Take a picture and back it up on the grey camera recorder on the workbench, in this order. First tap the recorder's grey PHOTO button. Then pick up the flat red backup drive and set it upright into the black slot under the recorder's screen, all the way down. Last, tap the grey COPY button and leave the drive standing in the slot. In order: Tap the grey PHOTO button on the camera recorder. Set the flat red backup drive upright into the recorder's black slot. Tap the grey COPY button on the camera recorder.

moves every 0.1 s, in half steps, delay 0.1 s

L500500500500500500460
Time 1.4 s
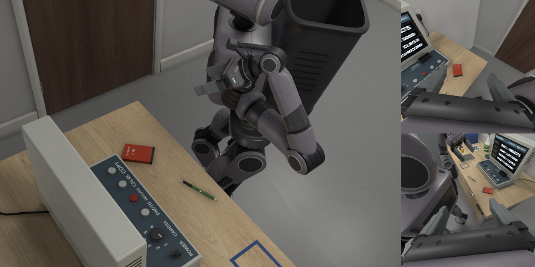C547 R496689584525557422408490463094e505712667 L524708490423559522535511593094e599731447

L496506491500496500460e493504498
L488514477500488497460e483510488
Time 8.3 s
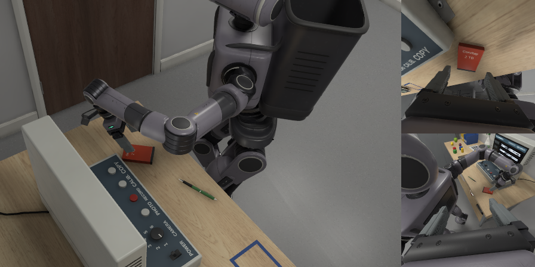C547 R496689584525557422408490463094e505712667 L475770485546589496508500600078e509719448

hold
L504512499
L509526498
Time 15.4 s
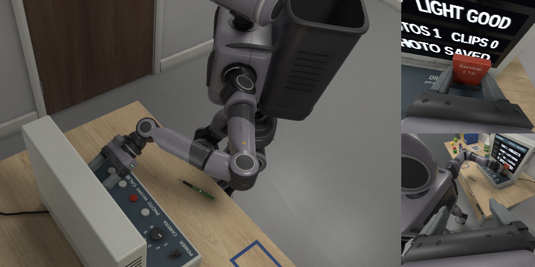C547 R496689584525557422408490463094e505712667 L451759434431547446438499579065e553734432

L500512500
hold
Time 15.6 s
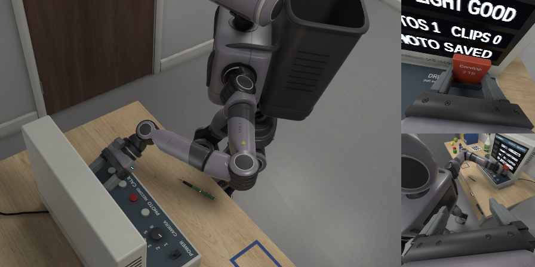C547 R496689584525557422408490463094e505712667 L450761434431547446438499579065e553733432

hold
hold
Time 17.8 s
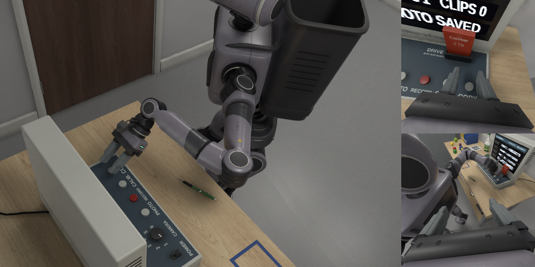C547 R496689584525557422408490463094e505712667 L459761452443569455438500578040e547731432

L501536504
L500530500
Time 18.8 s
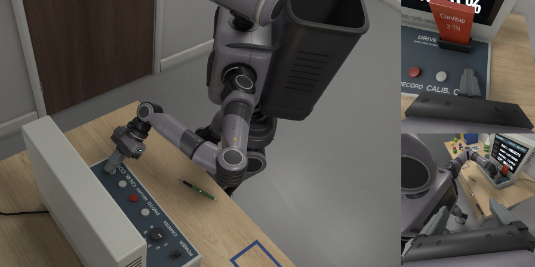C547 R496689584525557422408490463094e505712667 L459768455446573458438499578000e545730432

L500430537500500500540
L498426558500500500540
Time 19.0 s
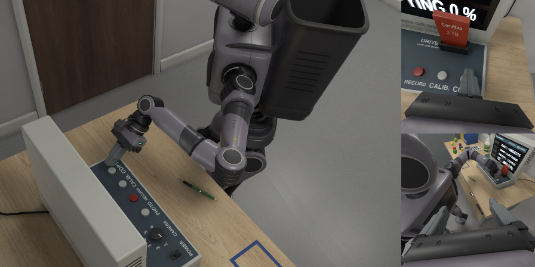C547 R496689584525557422408490463094e505712667 L460762457446573458438499578000e544730432

L497426577500500500540e431456518
L497428587500500500540e423444524
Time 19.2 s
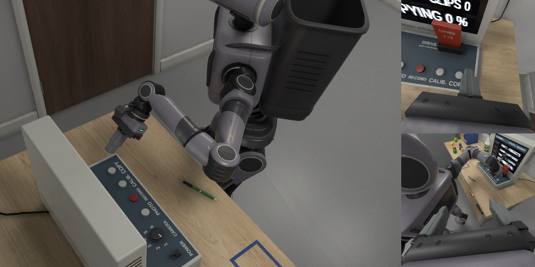C547 R496689584525557422408490463094e505712667 L460754464446573458438499579000e538727433

L496432582500500500540e425440533
L497448567502500499540
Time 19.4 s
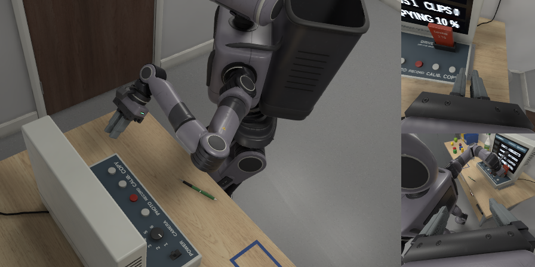C547 R496689584525557422408490463094e505712667 L460745475446573458438500579040e526718438

L497462550502500499540
L499480526500500500538
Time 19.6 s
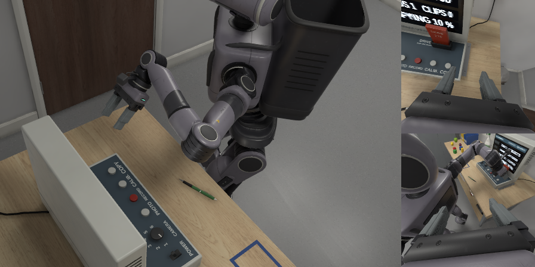C547 R496689584525557422408490463094e505712667 L460741480446573458438499579071e523716440

L499494508
hold
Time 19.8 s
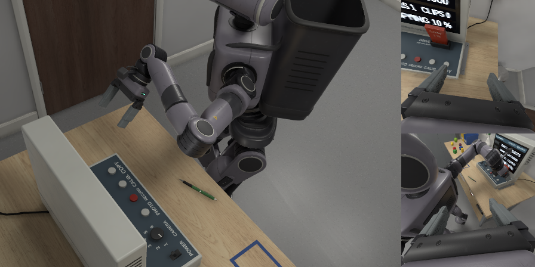C547 R496689584525557422408490463094e505712667 L460740482446573458438500579094e521714442

hold
hold
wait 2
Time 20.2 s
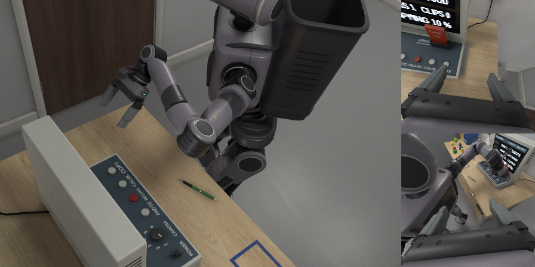C547 R496689584525557422408490463094e505712667 L459740482446573458438500579094e520714442

hold
hold
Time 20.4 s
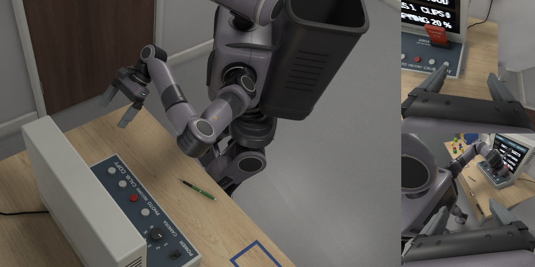C547 R496689584525557422408490463094e505712667 L459740482446573458438500579094e520714442

hold
hold
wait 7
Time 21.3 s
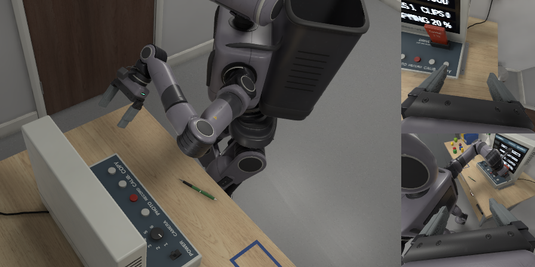C547 R496689584525557422408490463094e505712667 L459740482446573458438500579094e520714442

hold
hold
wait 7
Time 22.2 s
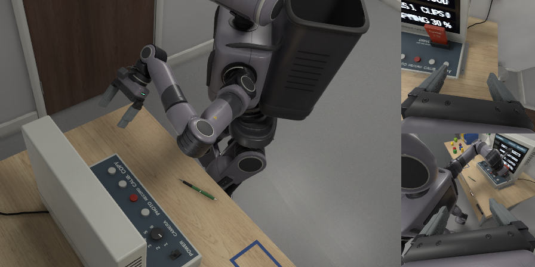C547 R496689584525557422408490463094e505712667 L459740482446573458438500579094e520714442

hold
hold
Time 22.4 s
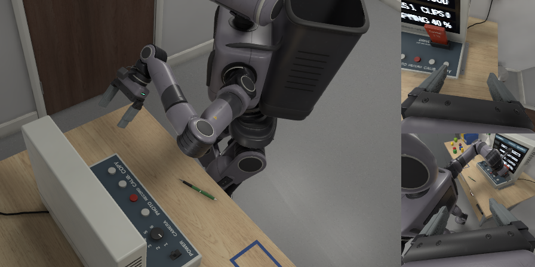C547 R496689584525557422408490463094e505712667 L459740482446573458438500579094e520714442

hold
hold
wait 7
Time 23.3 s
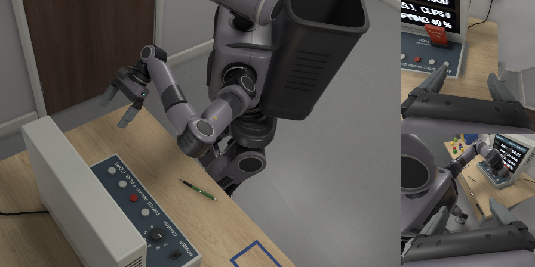C547 R496689584525557422408490463094e505712667 L459740482446573458438500579094e520714442

hold
hold
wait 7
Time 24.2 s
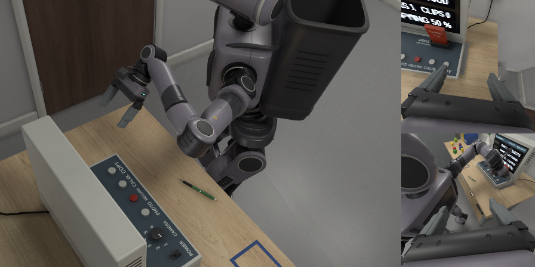C547 R496689584525557422408490463094e505712667 L459740482446573458438500579094e520714442

hold
hold
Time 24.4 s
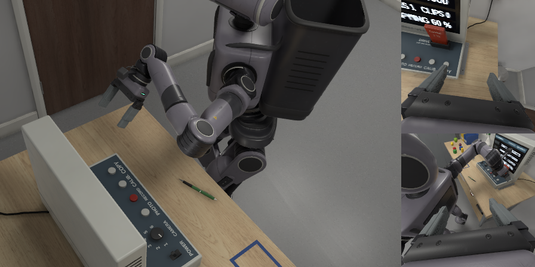C547 R496689584525557422408490463094e505712667 L459740482446573458438500579094e520714442

hold
hold
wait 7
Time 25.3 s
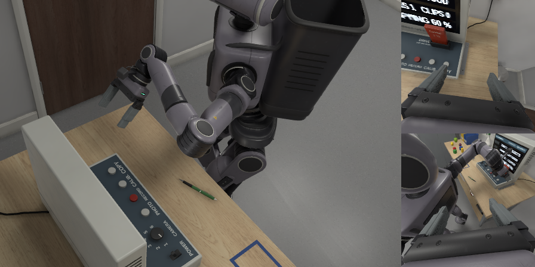C547 R496689584525557422408490463094e505712667 L459740482446573458438500579094e520714442

hold
hold
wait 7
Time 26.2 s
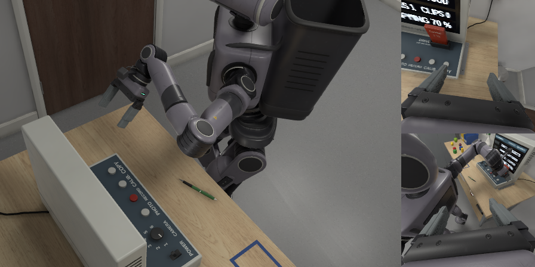C547 R496689584525557422408490463094e505712667 L459740482446573458438500579094e520714442

hold
hold
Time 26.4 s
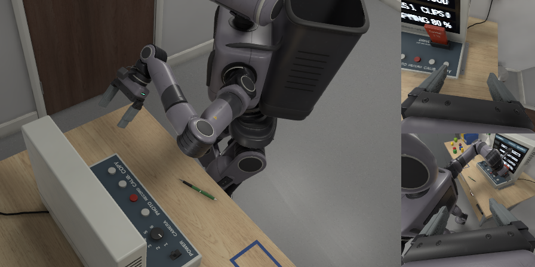C547 R496689584525557422408490463094e505712667 L459740482446573458438500579094e520714442

hold
hold
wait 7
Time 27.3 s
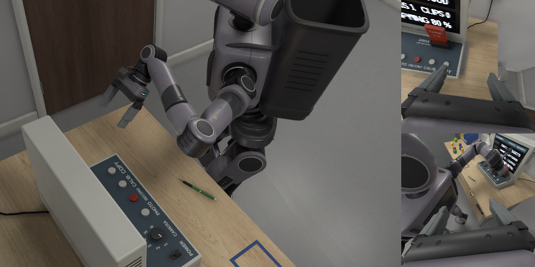C547 R496689584525557422408490463094e505712667 L459740482446573458438500579094e520714442

hold
hold
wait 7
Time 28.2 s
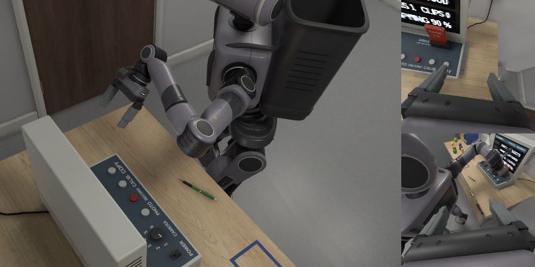C547 R496689584525557422408490463094e505712667 L459740482446573458438500579094e520714442

hold
hold
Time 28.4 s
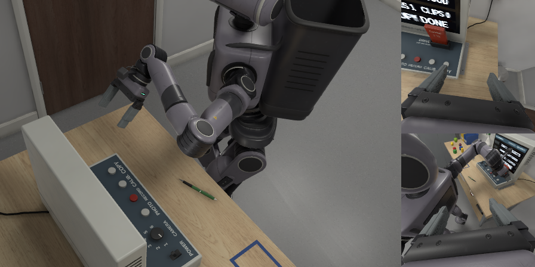C547 R496689584525557422408490463094e505712667 L459740482446573458438500579094e520714442

hold
hold
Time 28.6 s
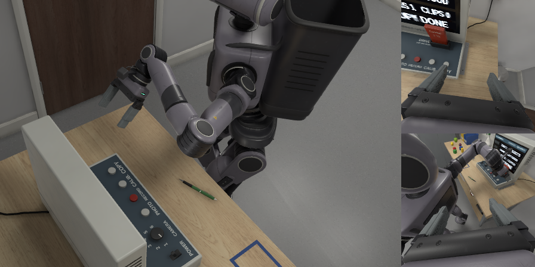C547 R496689584525557422408490463094e505712667 L459740482446573458438500579094e520714442

hold
hold
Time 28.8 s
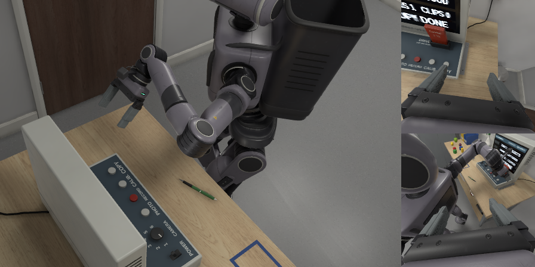C547 R496689584525557422408490463094e505712667 L459740482446573458438500579094e520714442

hold
hold
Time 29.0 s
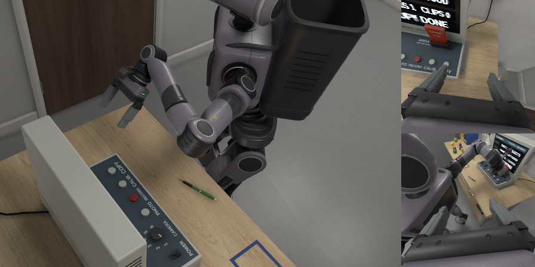C547 R496689584525557422408490463094e505712667 L459740482446573458438500579094e520714442

done
